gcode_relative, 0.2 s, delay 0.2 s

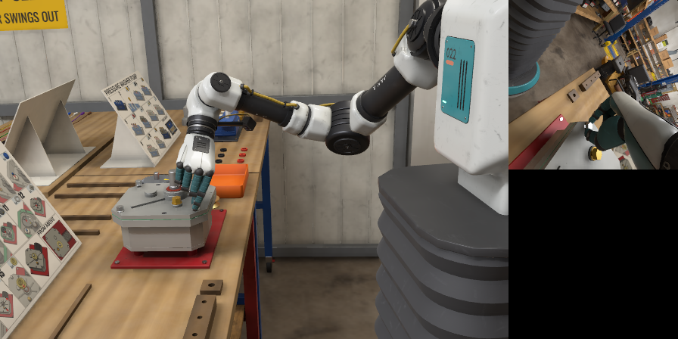R 453 -343 1020, 28 2 -96, -4 100 0, 4, tips 15 33 124, 16 59 126, 7 45 63, -10 43 56, -22 42 51. Base. Camera 414 702 1442, -8 -94 -32, -99 10 -4

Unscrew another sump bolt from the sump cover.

G91 G1 X-1.2 Y0.9 Z0.7 A0.2 B0.2 C-18.8 S12.2
M100 (thumb) 0.0 1.0 1.0
M100 (middle) -0.5 -0.3 3.4
M100 (ring) 0.1 -0.6 3.8
M100 (little) 0.5 -1.5 1.6
